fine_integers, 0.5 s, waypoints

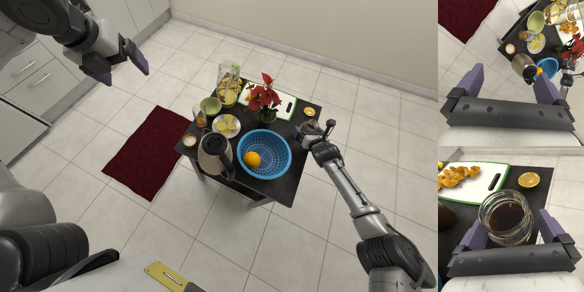R 733 -165 43, 80 39 -45, 43 -90 0, 94. L 402 386 407, 29 -4 -95, 56 -80 21, 94. Camera 214 28 686, 37 19 -91, 46 -89 0
73305,-16500,4257,-24334,-5472,-14919,9368,40161,38572,40669,28307,9335,4065,9400

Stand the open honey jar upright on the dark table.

65055,-20358,12898,-24322,-5478,-14953,9368,40159,38567,40679,28310,9329,4062,9400
